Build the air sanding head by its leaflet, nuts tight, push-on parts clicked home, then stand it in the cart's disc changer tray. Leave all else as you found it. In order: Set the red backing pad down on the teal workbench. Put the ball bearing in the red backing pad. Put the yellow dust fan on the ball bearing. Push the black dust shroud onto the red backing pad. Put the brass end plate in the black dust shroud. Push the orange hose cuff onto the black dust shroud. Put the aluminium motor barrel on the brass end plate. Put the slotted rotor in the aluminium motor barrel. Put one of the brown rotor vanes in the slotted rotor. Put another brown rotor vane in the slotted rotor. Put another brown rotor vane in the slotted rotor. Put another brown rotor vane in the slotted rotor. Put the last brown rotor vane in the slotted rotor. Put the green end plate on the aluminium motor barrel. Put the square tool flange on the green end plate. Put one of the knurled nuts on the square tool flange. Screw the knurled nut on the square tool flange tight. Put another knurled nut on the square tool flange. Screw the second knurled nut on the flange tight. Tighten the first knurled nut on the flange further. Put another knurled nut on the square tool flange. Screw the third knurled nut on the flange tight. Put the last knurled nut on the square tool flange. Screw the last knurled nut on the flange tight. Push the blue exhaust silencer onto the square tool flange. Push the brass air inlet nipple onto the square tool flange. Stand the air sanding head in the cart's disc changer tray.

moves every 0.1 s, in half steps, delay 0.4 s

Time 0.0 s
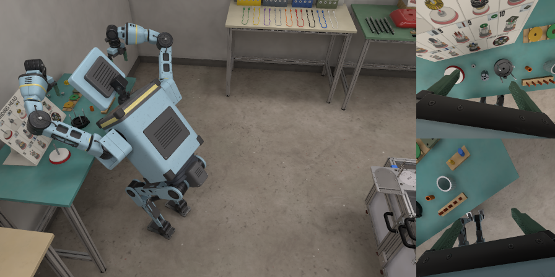C544 R359767697500600501549500587110e433732705 L285762596500600501549499587110e303743530

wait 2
L500502500
R500502500e502494501 Le499496497
Re503490502
Re502488504 Le499490495
Re502488504 Le499490495
Re503486502 Le499488493
Re503482502 Le499486493
Re502480504 L500502500e498484492
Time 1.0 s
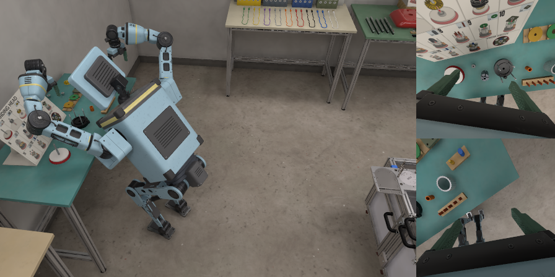C544 R359767697500600501549500587110e433731705 L285762596500600501548499587110e302742530

Re504478505 Le499482490
Re504476505 Le499482490
Re504474505 Le499480490
R500502500e502474504 Le499478490
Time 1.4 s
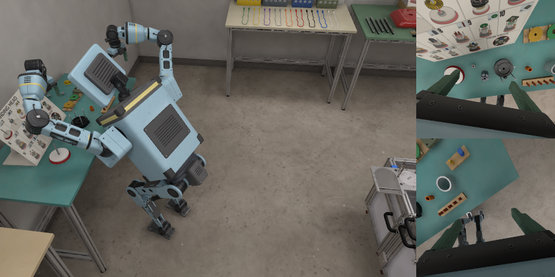C544 R359767697500600501549500587110e434727706 L285762596500600501548499587110e302739528

Re502472504 Le499478490
Re502472504 Le498478492
Re501472505 Le498478492
Re501472505 Le498478492
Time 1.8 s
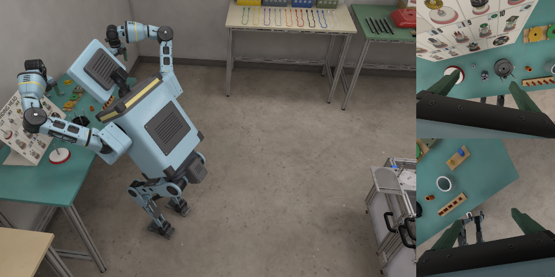C544 R359767697500600501549499587110e435721707 L285762596500600501548499588110e302734526

Re501470503 Le499476490
Re500470504 Le498478492
R501500498e500470504 Le498476492
Re500470504 L500500500e499474493
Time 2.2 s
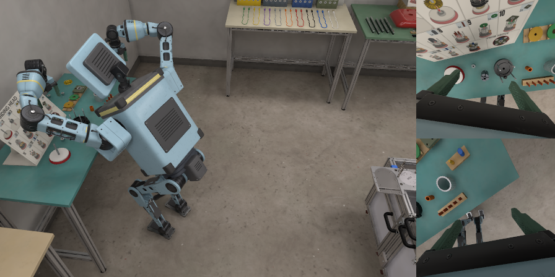C544 R359767697500600501549499587110e435715708 L285762596500600501548499588110e302730524

Re498470503 Le499476493
Re498470503 Le499476493
Re496470502 Le499474493
Re496470502 L500502500e500476496
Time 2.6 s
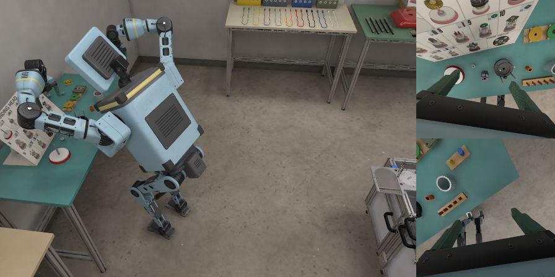C544 R359767697500600501549499587110e435709708 L285762596500600501548499587110e301724523

Re496470502 Le500476496
Re495468501 Le500474496
Re495466501 Le502472497
Re493466501 Le502470497
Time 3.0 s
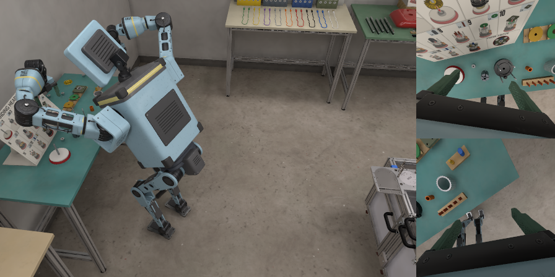C544 R359767697500600501549499587110e435702709 L285762596500600501548499588110e301719522

Re491466500 L501500498e504470498
Re492466498 Le505470499
Re492466498 L500498500e504470500
R501500498e492468498 Le506472501
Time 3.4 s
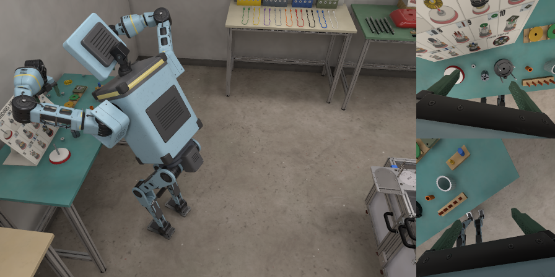C544 R359767698500600501549499587110e433695709 L285762596500600501548499588110e302713521

R498498499e493472496 Le506474501
Re495480497 Le506482501
R500498500e497482498 L500498500e504484500
Re498482496 Le505484499
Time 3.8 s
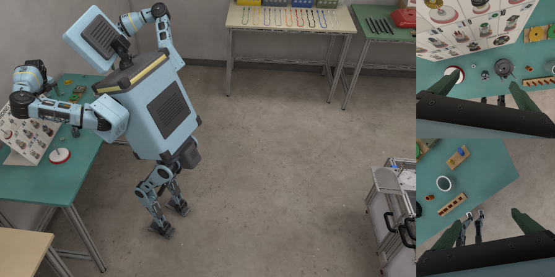C544 R359767697500600501549499587110e431688709 L285762596500600501548499588110e303706521

R500496500e498486496 Le504486500
Re498492499 L501500498
R500494500499500502500 L500494500
L500496500
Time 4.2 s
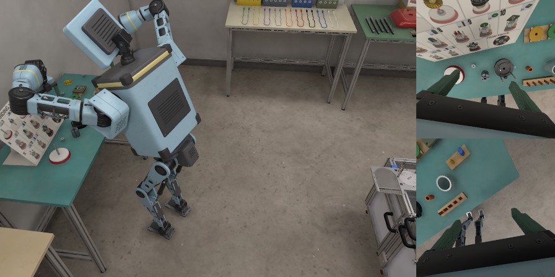C544 R359767697500600501549499587110e430684708 L285762596500600501548499588110e304702522

R500500500
hold
hold
hold
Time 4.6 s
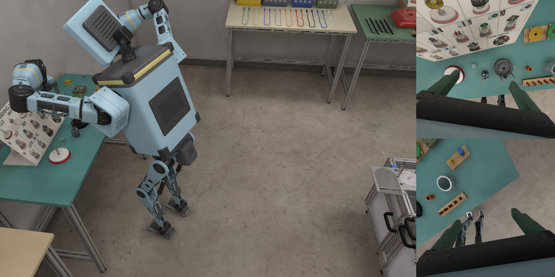C544 R359767697500600501549500587110e430683708 L285762596500600500548499588110e304701522

R518506496 L504508484500498500460
R539514492 L508518466500494500460
R558520487 L512528447500490500460
R571524485 L513534436500488500460
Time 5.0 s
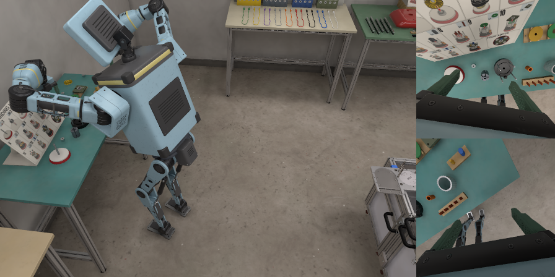C544 R359767697500600501549500587110e430683708 L285762596500600501548499588110e304701522

R582528482 L516542424500486500460
R584530481 L516544419500484500466
R581528484 L517544418500484500500
R573526484 L517546418500484500500
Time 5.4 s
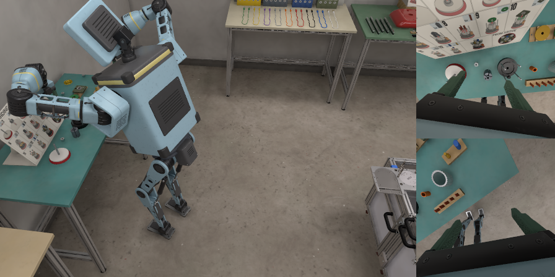C544 R368770696500600501549500587110e439684710 L287767587500600500543500590073e305704511

R558522487 L519546419500484500500e527522428
R542516491 L517546418500482500500
R521508496 L515542426500484500500
L513540432498486499500
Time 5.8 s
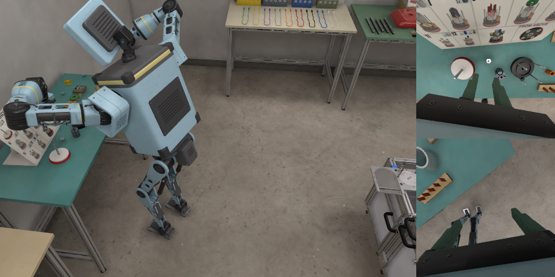C544 R386777692499600500549500587110e454689713 L291777570500600501533499594032e309710494

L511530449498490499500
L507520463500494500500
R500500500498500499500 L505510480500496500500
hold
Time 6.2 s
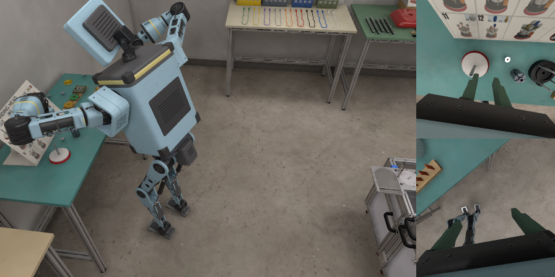C544 R393780691500600500549500587110e460692713 L295786553500600501521499598032e316715480

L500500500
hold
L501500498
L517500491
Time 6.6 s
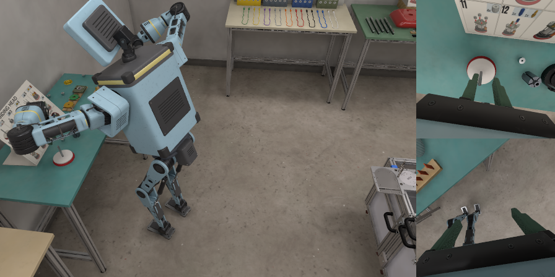C544 R393780690500600500549500587110e459692713 L296790546500600501516500599032e319717476

L533498482
L547498474
L555498469
L549500470
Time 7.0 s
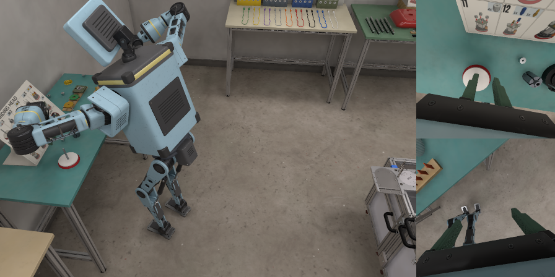C544 R393780691500600500549500587110e459692713 L298790546500600500516500599032e320718475

L538500478
L520500489
L506500497
hold
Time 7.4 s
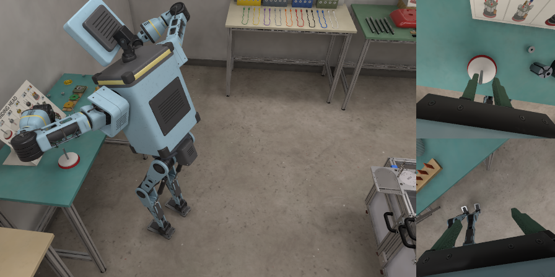C544 R393780690500600500549500587110e459692713 L308790540500600500516500599032e327721467

hold
L500518500
L502538501
L503550499
L502552501
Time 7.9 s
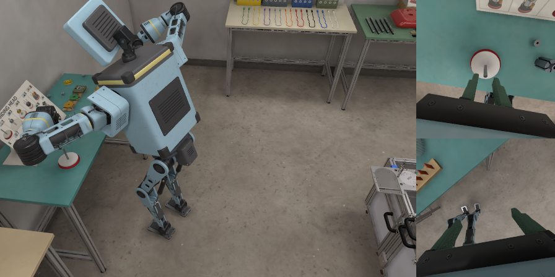C544 R393780691500600500549500587110e459692713 L311790538500600500516500599032e329721465

L502546501
L500536500
L500520500500500500500
hold
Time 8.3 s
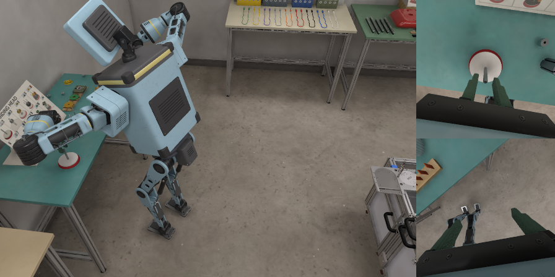C544 R393780690500600500549500587110e459692713 L311800538500600500516500599032e327723467

hold
L500498500500500500468
hold
hold
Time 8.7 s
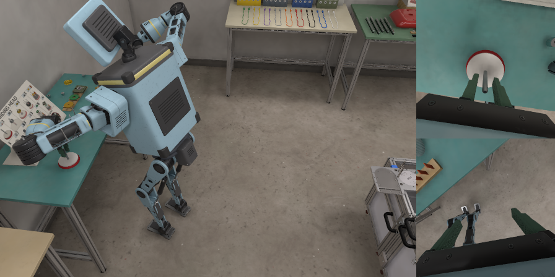C544 R393780690500600500549500587110e459692713 L311805538500600500516500599032e326724468

L500500500
hold
hold
L500478500
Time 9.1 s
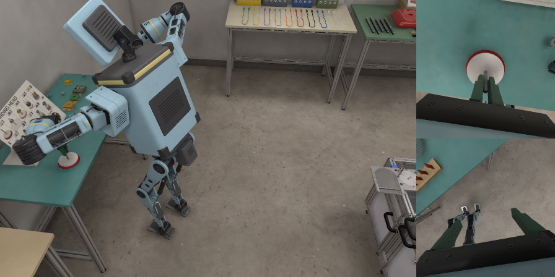C544 R393780690500600500549500587110e459692713 L311805538500600500516500599009e326724468

L500454500
L500428500
L498412499
L500406500
L499410502
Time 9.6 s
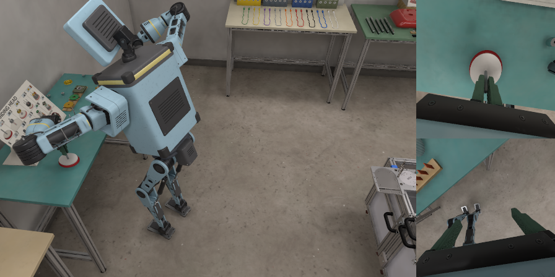C544 R393780690500600500549500587110e459692713 L311802538500600500516500599008e327723467

L499426502
L500448500
L500472500
hold
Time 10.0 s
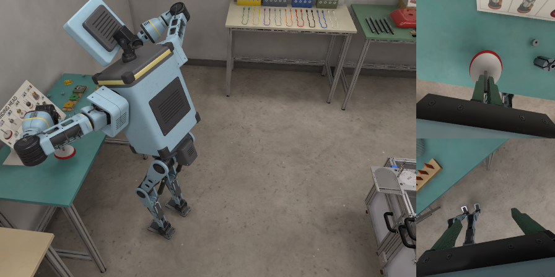C544 R393780690500600500549500587110e459692713 L311783538500600500516500599008e330721464

hold
hold
hold
hold
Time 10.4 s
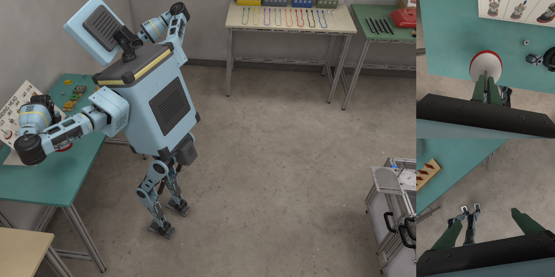C544 R393780690500600500549500587110e459692713 L311774538500600500516500599008e330719464

L500498500 B501498498
B503495496
R501500503 B506491492
B508487489
B510482486
B512479484
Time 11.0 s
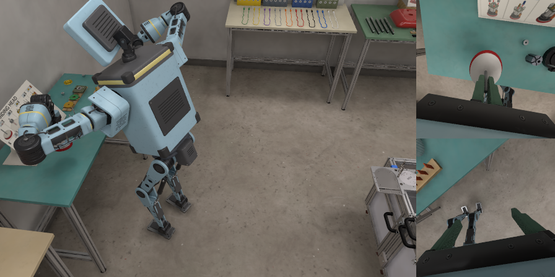C544 R394780691500600500549500587110e460692714 L311774540500600500517500599008e329719466

B514476481
B516473478
B518471476
B519469474
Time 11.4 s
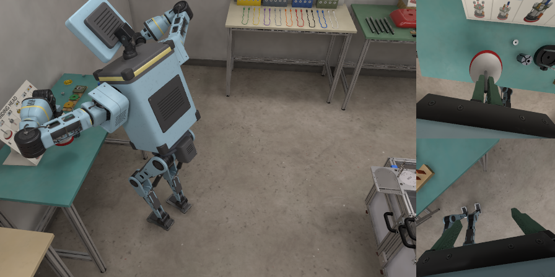C544 R398780701500600500553500585110e466692721 L309774553500600500521500598008e325719478

B520466472
B520463470
B521462470
B522461469
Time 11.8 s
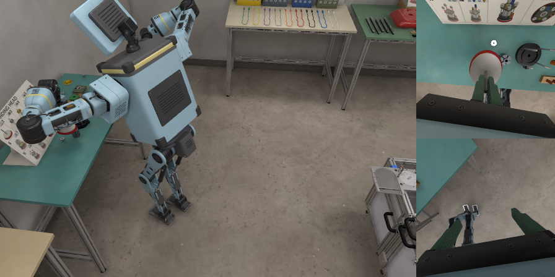C544 R407780717500600500559500581110e475692732 L308774576500600500528500596008e318719500

B523461468
B523461468
B523461468
B522461468
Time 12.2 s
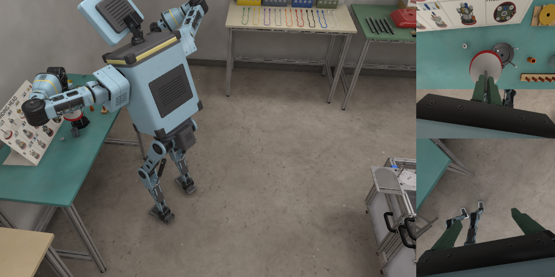C544 R420780737500600500566500575110e490692745 L309774605500600500536500593008e311719529

B521462469
B521464471
B520465472
B519467473
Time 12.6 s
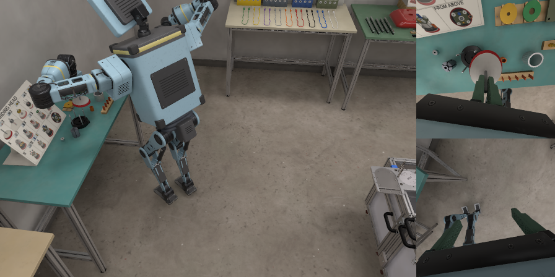C544 R436780756500600500573500569110e506692758 L312774636500600500545500589008e307719560

B518470475
B516473478
B514476480
B512479482
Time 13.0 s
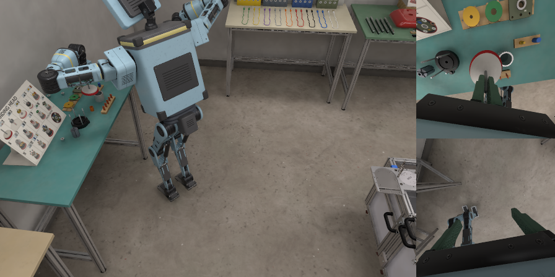C544 R451780772500600500578500562110e521692768 L317774663500600500553500585008e306719587

B510482486
B509486489
B507490492
B504494495
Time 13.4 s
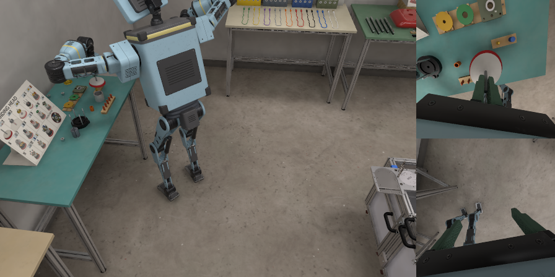C544 R463780783500600500582500557110e533692774 L323774682500600500558500582008e307719607

hold
hold
hold
hold
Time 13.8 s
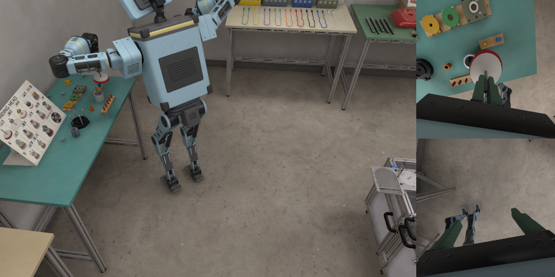C544 R468780787500600500584500555110e538692777 L325774690500600500560500580008e308719616

hold
hold
hold
hold
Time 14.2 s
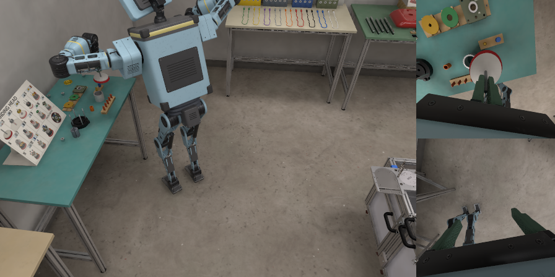C544 R468780787500600500584500555110e538692777 L325774690500600500560500580008e308719615

L511510518
L522524538500502500500
L531536559
L537542572500504500500
L543548578
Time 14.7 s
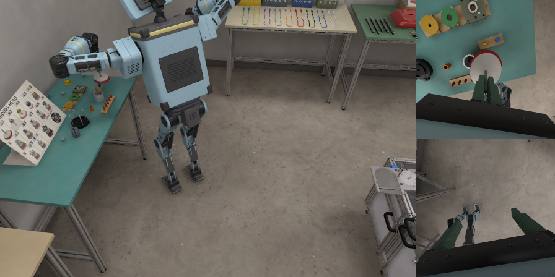C544 R468780787500600500584500555110e538692777 L326774690500600500560500580008e307719617

L546552581500504500500e491498617
L548552585e499502619
L545552583503504499500e509510613
L538560567
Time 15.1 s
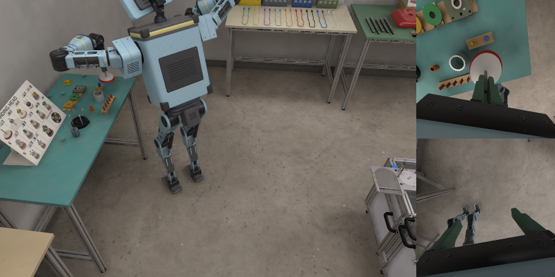C544 R468780787500600500584500555110e538692777 L332782704500600499562500579008e303718637

L526562547
L514552524
L505540507
L500522500
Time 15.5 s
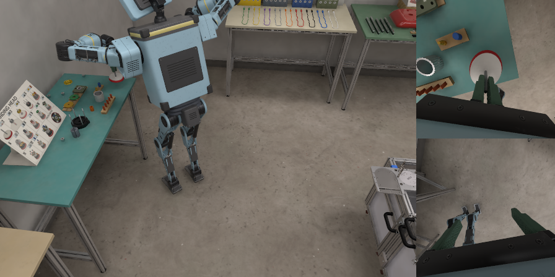C544 R468780787500600500584500555110e538692777 L342794721500600499564500577008e303720661

hold
hold
L500498500
hold
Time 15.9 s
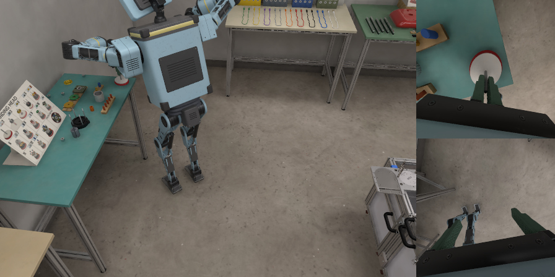C544 R468780787500600500584500555110e538692777 L344805726500600500564500577008e304724666

hold
hold
L500500500500500500514
hold
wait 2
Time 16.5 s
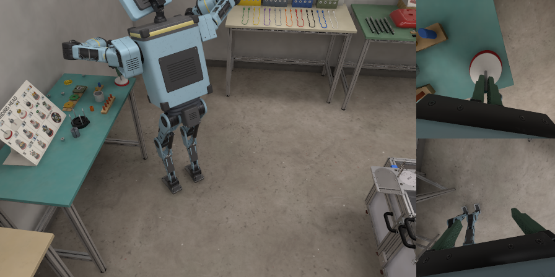C544 R468780787500600500584500555110e538692777 L344805726500600500564500577008e304724666

L500492500
L498474499
L497452498
L493428496499498502500
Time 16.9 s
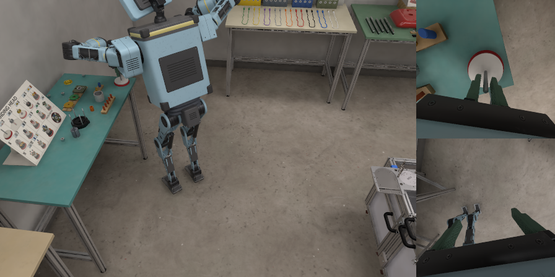C544 R468780787500600500584500555110e538692777 L344805726500600500564500577022e304724666

L484428491499490502500
L464458478500478500500
L446492465500468500500
L440508459500464500500e493502436
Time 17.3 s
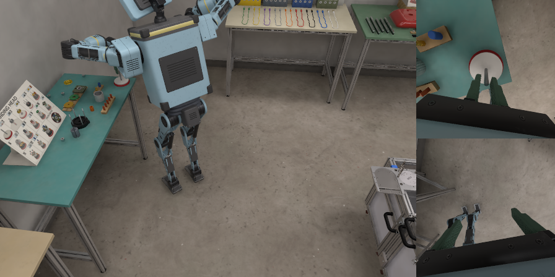C544 R468780787500600500584500555110e538692777 L344795726500600500563500577022e304720663

L442514460500462500524
L441514462500462500500
L441516462498462499500
L439514461500464500500
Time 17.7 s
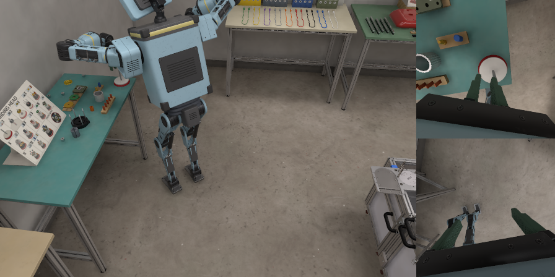C544 R468780787500600500584500555110e538692777 L334790719500600500546500589022e302719652

L441514462500464500500
L441514462499464502500
L441514462499464502500
L442514460500464500500
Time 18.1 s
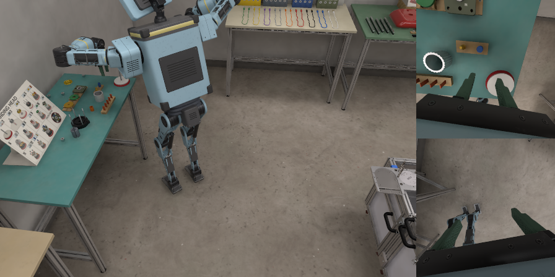C544 R468780787500600500584500555110e538692777 L322793710500600500519500598046e302721638

L441514462500464500500
L443514463500464500500
L443514463500464500500
L441514462499462502500
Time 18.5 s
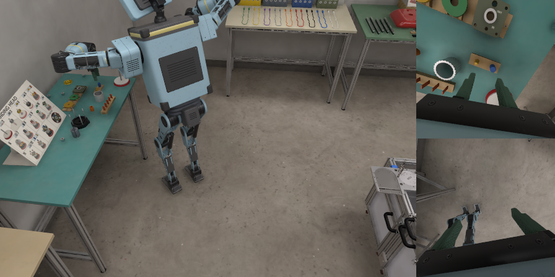C544 R468780787500600500584500555110e538692777 L309796702500600500492500600046e304723628

L441514462499462502500
L441514462500464500500
L441514462500464500500
L441514462501464503500
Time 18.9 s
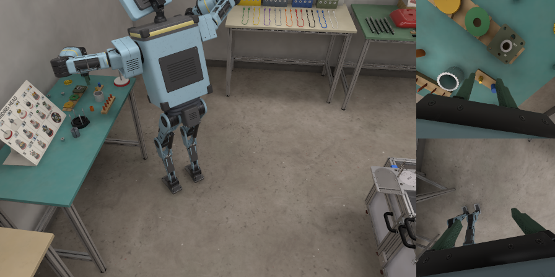C544 R468780787500600500584500555110e538692777 L297800693500600500465500594046e306724620

L442514460499464502500
L442514460500464500500
L441514462500464500500
L441514462500464500500
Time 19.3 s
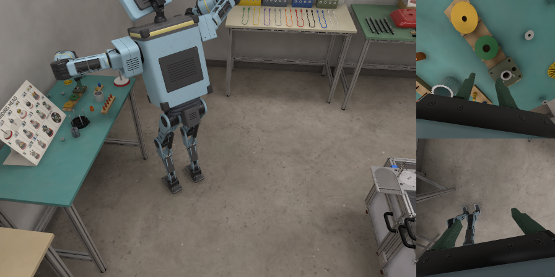C544 R468780787500600500584500555110e538692777 L284803685500600500441500581046e308725616

L441514462499464502500
L441514462499464502500e498496503
L441514462502462501500e496496507
L441512462502462501500
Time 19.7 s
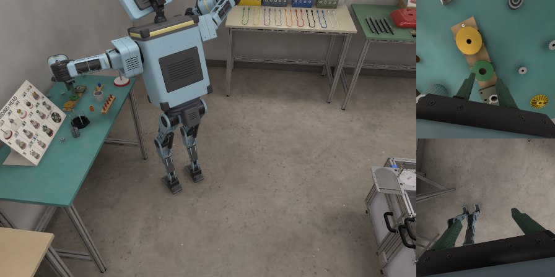C544 R468780787500600500584500555110e538692777 L272806676501600500421501561046e308726614

L442516460499464502500
L441514462499464502500
L443514463500464500500
L446514465500468500500
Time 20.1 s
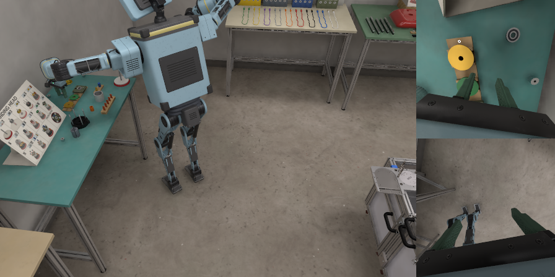C544 R468780787500600500584500555110e538693777 L259809667500600500407500537046e308726615

L452512471499472502500
L463508477499478502500
L475506483500484500500
hold
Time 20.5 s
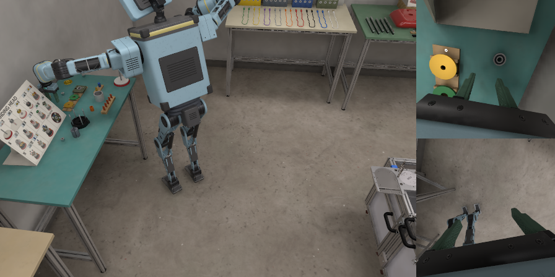C544 R468780787500600500584500555110e538692777 L247812659501600500401501512046e306727620

hold
hold
hold
L502510485
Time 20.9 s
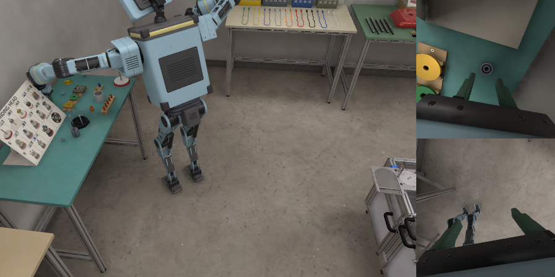C544 R468780787500600500584500555110e538692777 L242813655501600500400501500046e305729624

L502520471499498502500
L501528473
L501528487
L500518496
L501506498
